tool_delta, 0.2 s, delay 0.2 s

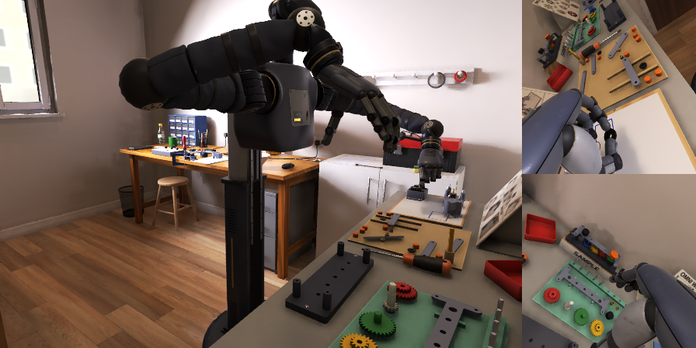R 171 74 574, 0 100 0, 81 0 -59, 96, tips 15 -12 123, 21 106 124, 4 106 125, -13 107 122, -28 104 102. L 562 298 1089, -2 100 -4, 43 4 90, 5, tips 18 -32 106, 18 -60 108, 6 -44 64, -10 -43 57, -21 -41 52. Base. Camera 388, 0 22 97, 100 0 0

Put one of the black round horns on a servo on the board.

R500500500t500500500 L495623488499499475496t500499499i501503498m500500500r500500500l500500500 B500500500
